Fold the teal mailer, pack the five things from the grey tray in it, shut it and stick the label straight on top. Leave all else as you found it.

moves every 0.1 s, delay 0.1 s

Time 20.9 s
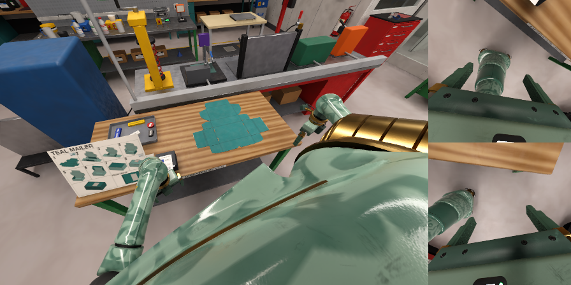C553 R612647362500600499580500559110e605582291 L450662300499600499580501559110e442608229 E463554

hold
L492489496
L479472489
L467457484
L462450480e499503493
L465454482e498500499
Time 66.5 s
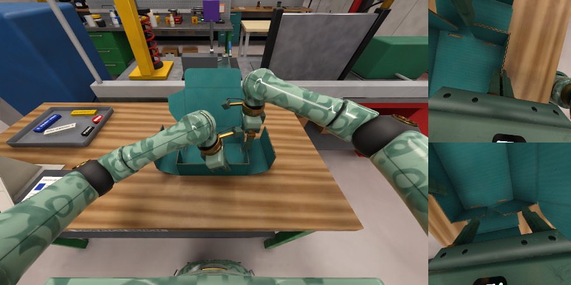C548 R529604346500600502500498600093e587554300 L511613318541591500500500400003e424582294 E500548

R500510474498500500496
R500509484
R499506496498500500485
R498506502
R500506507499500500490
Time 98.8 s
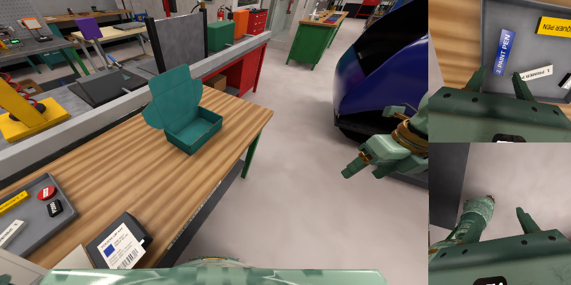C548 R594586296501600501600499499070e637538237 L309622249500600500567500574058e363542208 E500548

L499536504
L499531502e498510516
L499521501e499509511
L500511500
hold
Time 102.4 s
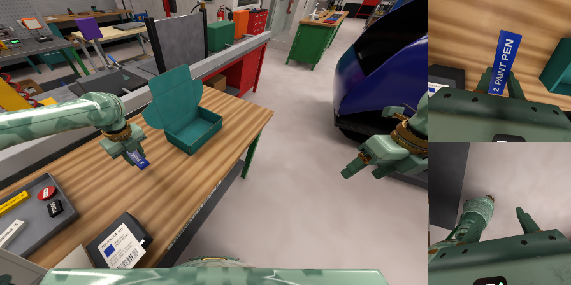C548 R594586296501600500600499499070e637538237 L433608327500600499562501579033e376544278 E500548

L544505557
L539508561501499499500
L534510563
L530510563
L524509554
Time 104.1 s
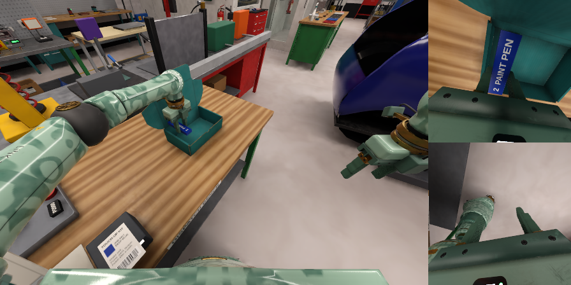C548 R594586296501600500600499499070e637538237 L461615372500600501560500580033e429551308 E500548

L503530503502501499500
L502532502503501499500
L502534501
L501533501502500500500
L501528500502500500500
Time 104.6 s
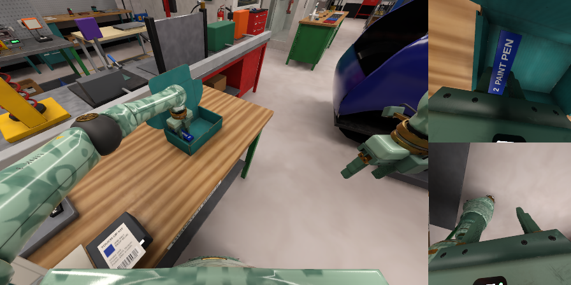C548 R594586296501600500600499499070e637538237 L463630373501600503561497579033e435558307 E500548

L500520500502500500515
L500510500501500500508
L500503500
hold
hold
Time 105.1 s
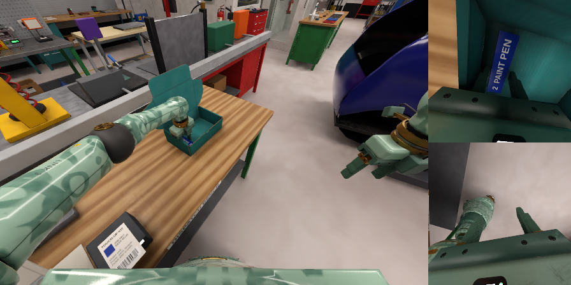C548 R594586296501600500600499499070e637538237 L463639373501600504561496579041e440563305 E500548

hold
L500475500
L499450499
L492438491e453468504
L483445478499501500500e444470497
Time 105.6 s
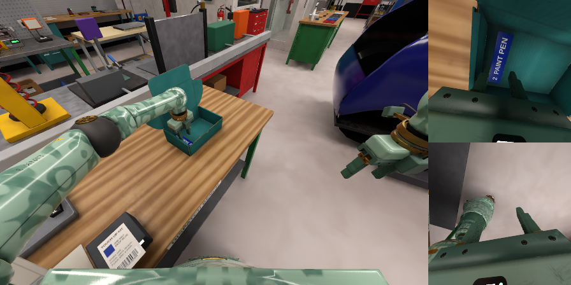C548 R594586296501600500600499499070e637538237 L463626373501600505561495579041e433559306 E500548

L470465461499503500500e431479486
L460487447499506500504
L453498438498512500500
L451500438498519500500
L446501443498522501500
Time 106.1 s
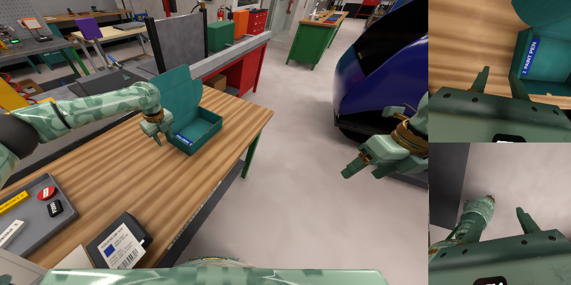C548 R594586296501600500600499499070e637538237 L447614353501600506568495573045e398550297 E500548

L441502449498523501500
L434503457498523501500
L430503465498523501500
L428504470498523501500
L426504473499523501504
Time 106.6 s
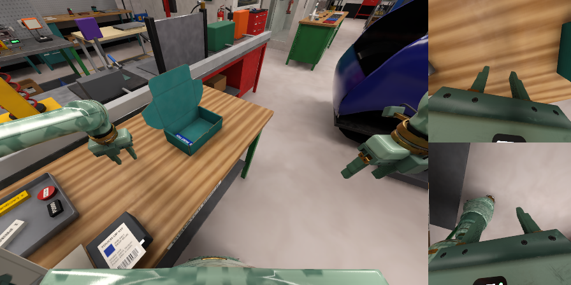C548 R594586296501600500600499499070e637538237 L412615328502600503593497537045e371549271 E500548

L426504474499523501500
L426503475499523501500
L427504475499522501500
L427504476500522501500
L426504475500523501500
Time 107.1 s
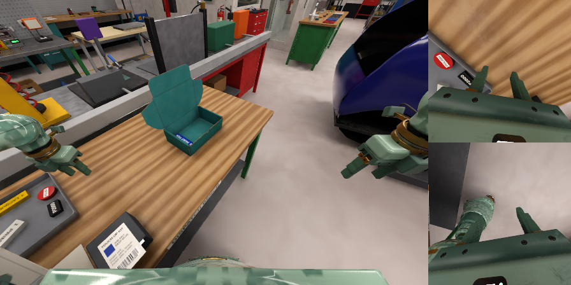C548 R594586296501600501600499499070e637538237 L377617316502600501600498501049e362544247 E500548

L427503475500523501500
L426503475500523502500
L426503476500523502500
L425504476500523502500
L428504477500521501500
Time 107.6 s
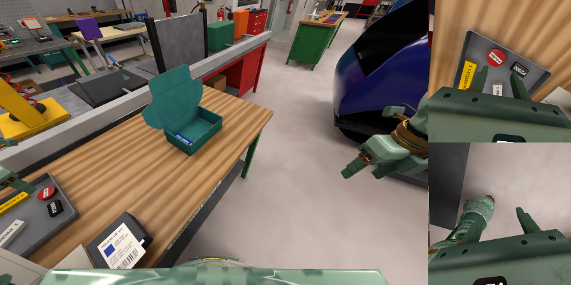C548 R594586296501600501600499499070e637538237 L335619302501600500590499457049e360541238 E500548

L438503480500514501500
L452503485
L473502492500501502500
hold
hold
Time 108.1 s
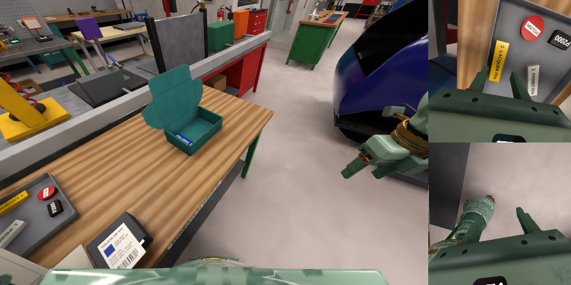C548 R594586296501600501600499499070e637538237 L311620294501600500582499443049e362546247 E500548

L501500500
hold
L500500500
hold
hold
L498506496501501500503
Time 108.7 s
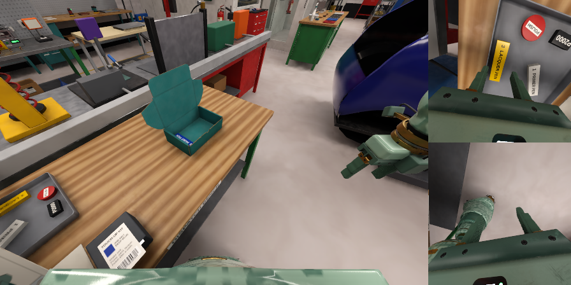C548 R594586296501600500600499499070e637538237 L311620294500600500582500443049e362546246 E500548

L495513491
L493518489500501500496
L494520491500501500500
L496519494500501500500
L498515497
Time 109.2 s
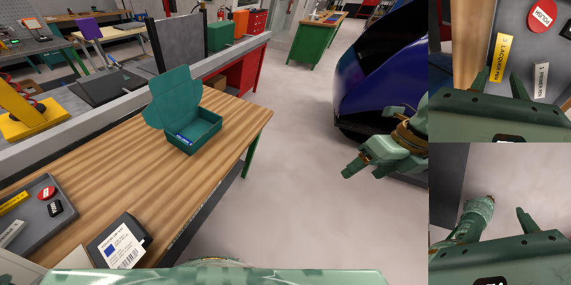C548 R594586296501600501600499499070e637538237 L308627290500600500581500442046e362549248 E500548

L500508498
hold
hold
hold
hold
L500505500
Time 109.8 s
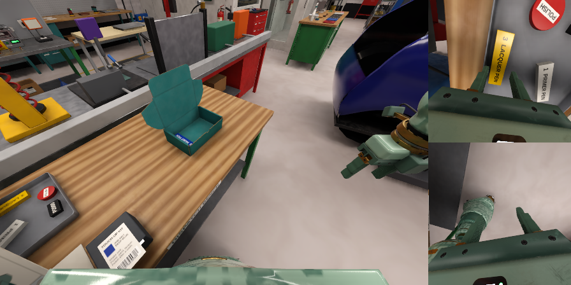C548 R594586296501600501600499499070e637538237 L308631289500600500581500441046e363551249 E500548

L500510500
L501514500
L501514500
L500512500
L500509500
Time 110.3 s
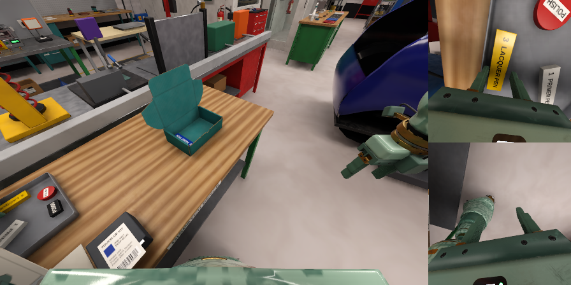C548 R594586296501600500600499499070e637538237 L308636289500600500581500441046e364555252 E500548

L500505500
hold
hold
L500499499500500500481
hold
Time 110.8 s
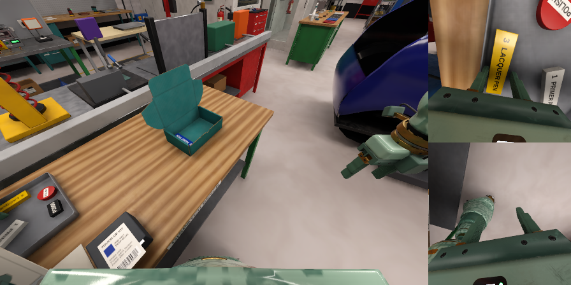C548 R594586296501600500600499499070e637538237 L308639289500600500581500441046e366558254 E500548

L500500499
hold
L500500500
hold
hold
L500483500
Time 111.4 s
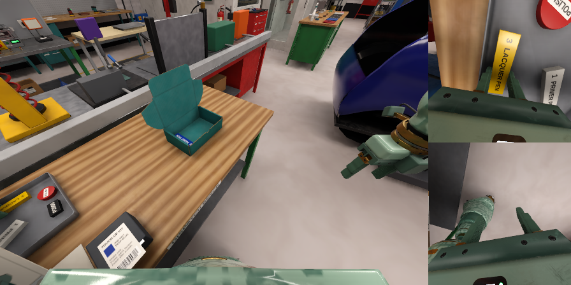C548 R594586296501600500600499499070e637538237 L308639289500600500581500441033e366558254 E500548

L500466500
L500453499
L500451499
L500458499
L500468499
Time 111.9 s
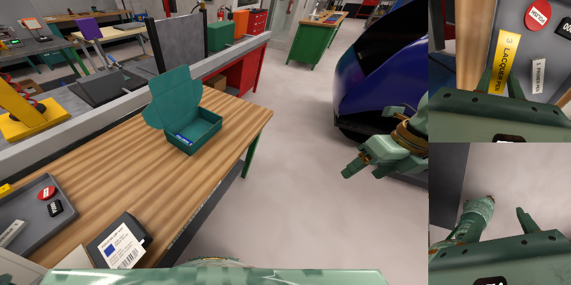C548 R594586296501600500600499499070e637538237 L308620289500600500581501441033e361547245 E500548

L500483500
hold
L500499500
hold
hold
B503498500
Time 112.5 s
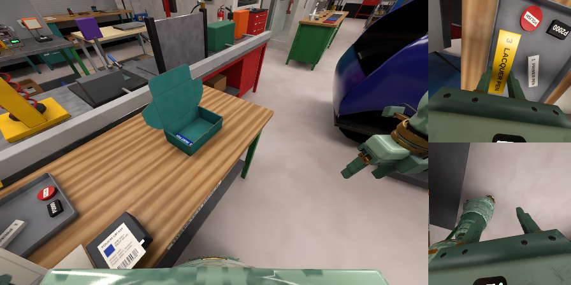C548 R594586296501600500600499499070e637538237 L308614289500600500581500441033e361543242 E500548

B508494499
B514490499
B519486498
B524483498
B527480498
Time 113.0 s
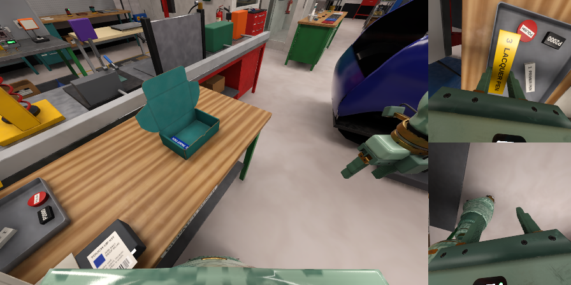C548 R594586296501600501600499499070e637538237 L308614289500600500581500441033e361543242 E500548

B531478498
B532477497
B533476497
B531477497
B529479498
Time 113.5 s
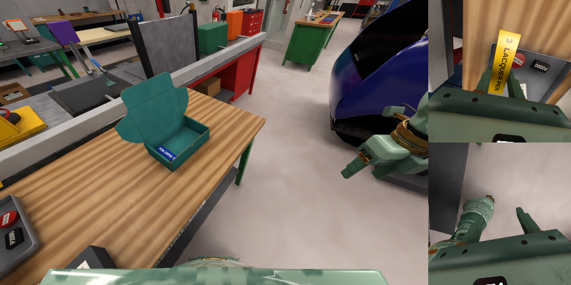C548 R594586296501600500600499499070e635538236 L308614289500600500581500441033e359543240 E500548

L500500499 B526481498
B523483498
B517487499
B512492499
B506496499
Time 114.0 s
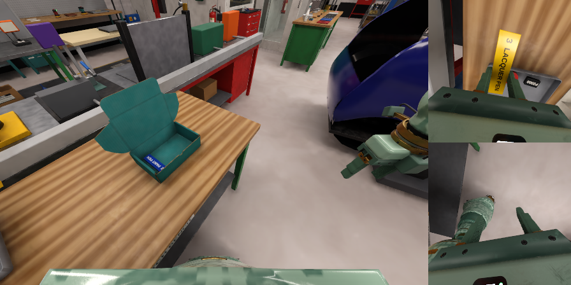C548 R594586296501600500600499499070e636538236 L308614289500600500581500441033e360543241 E500548

hold
hold
hold
hold
hold
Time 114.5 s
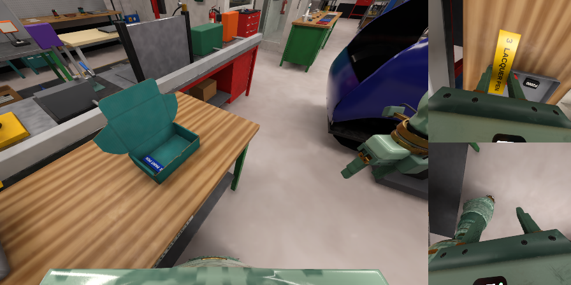C548 R594586296501600501600499499070e637538237 L308614289500600500581500441033e360543242 E500548

hold
L523497502
L547494505500499500500
L565491505500494500500
L573490506500488498500
